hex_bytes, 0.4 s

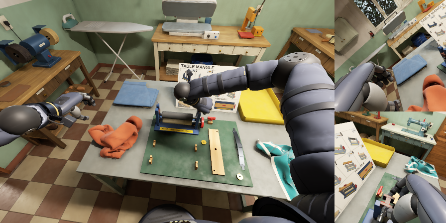R 174 505 469, 4 91 41, 99 1 -12, 11, tips 15 28 124, 15 65 125, 6 45 62, -10 43 56, -22 42 51. L -318 405 357, 5 94 34, -15 35 -93, 44, tips 15 -17 125, 21 -77 126, 4 -76 125, -12 -77 122, -27 -79 109. Base. Camera 708, 0 76 66, 100 0 0

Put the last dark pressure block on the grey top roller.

7FB7FE8387F47FF819FFF7F77D18147FA8278118008008008008008007FC8007F38008008008008008008A4800800800800800800800800800800800800800800800800800800
